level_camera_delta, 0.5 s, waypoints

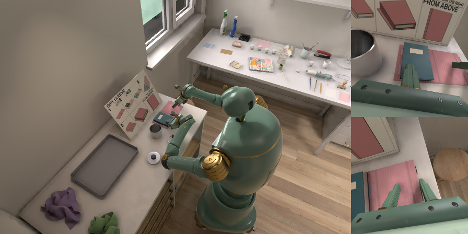R -5 1170 1145, -47 86 20, 48 6 88, 50. L -62 1152 955, -67 58 46, 57 -1 82, 0. Base. Camera 1187, 0 76 66, 100 0 0

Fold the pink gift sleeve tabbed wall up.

R497487494498499500499 L499512500498500498500 B500500500
